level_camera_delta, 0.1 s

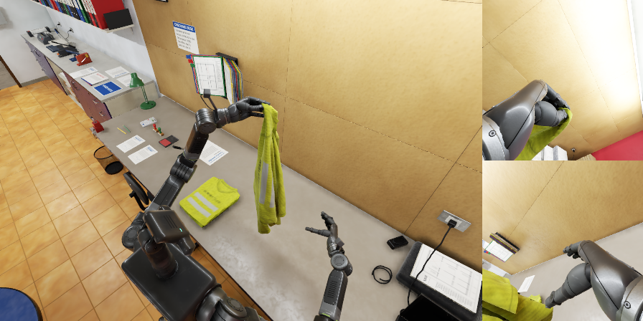R 291 1009 658, -65 18 74, 75 0 66, 96, tips 16 -12 123, 21 106 124, 4 106 125, -13 107 121, -27 103 103. L 62 452 765, 89 -14 -43, -44 1 -90, 0, tips 12 -42 124, 22 -50 126, 3 -50 126, -12 -47 122, -27 -49 109. Base. Camera 1359, -4 68 74, 100 6 0

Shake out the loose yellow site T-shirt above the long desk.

R500500500t500500500i500500500m500500500l500502499 L492510501500516501500t509461477i497524488m502513493r500500500
